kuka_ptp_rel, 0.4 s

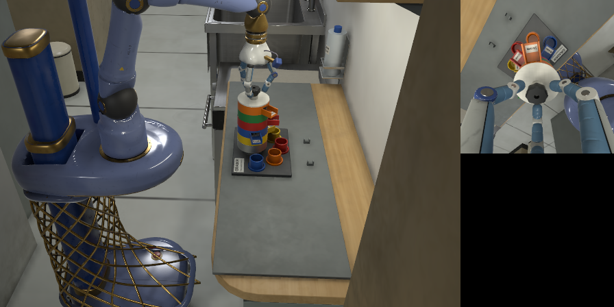R joints 46 15 65 100 -14 74 -168, 454 66 1105, 0 0 -100, -98 -19 0, 46, tips 0 -31 147, 27 16 146, -27 16 146. Torso joints 531. Base. Camera 437 -1105 1742, -4 80 -60, 100 5 0

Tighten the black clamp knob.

PTP_REL {A1 -0.25, A2 0.14, A3 -0.13, A4 -0.17, A5 -0.18, A6 0.14, A7 -0.44}
GRIP(45.0)
SET_thumb({thumb_x 0.0, thumb_y 2.9, thumb_z 0.8})
SET_index({index_x -1.1, index_y -1.3, index_z 0.0})
SET_middle({middle_x 1.3, middle_y -1.6, middle_z -0.3})
